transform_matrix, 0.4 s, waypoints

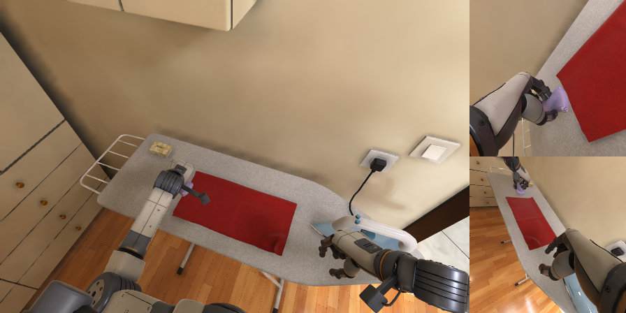R 289 21 1082, -14 15 -98, 76 65 -1, 14, tips 15 26 124, 15 68 126, 7 43 74, -10 40 66, -21 39 59. L 414 501 957, 0 35 -94, -100 -4 -2, 29, tips 15 -21 125, 21 -66 126, 4 -65 125, -13 -58 122, -28 -60 109. Camera 73 179 1664, 58 21 -79, 35 -94 1
right matrix: -0.634 0.761 -0.138 0.289 0.746 0.649 0.151 0.021 0.205 -0.007 -0.979 1.082; gripper: 0.014; thumb: 0.015 0.026 0.124; index: 0.015 0.068 0.126; middle: 0.007 0.043 0.074; ring: -0.010 0.040 0.066; little: -0.021 0.039 0.059
left matrix: 0.047 -0.999 -0.001 0.414 -0.934 -0.045 0.353 0.501 -0.353 -0.016 -0.935 0.957; gripper: 0.029; thumb: 0.015 -0.021 0.125; index: 0.021 -0.066 0.126; middle: 0.004 -0.065 0.125; ring: -0.013 -0.058 0.122; little: -0.028 -0.060 0.109

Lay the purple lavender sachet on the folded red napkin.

right matrix: -0.634 0.761 -0.138 0.289 0.745 0.649 0.152 0.021 0.205 -0.006 -0.979 1.082; gripper: 0.015; ring: -0.010 0.041 0.066; little: -0.021 0.040 0.059
left matrix: 0.040 -0.999 0.006 0.423 -0.939 -0.036 0.342 0.406 -0.342 -0.019 -0.940 0.956; gripper: 0.014; thumb: 0.015 -0.026 0.124; index: 0.020 -0.062 0.125; middle: 0.004 -0.063 0.125
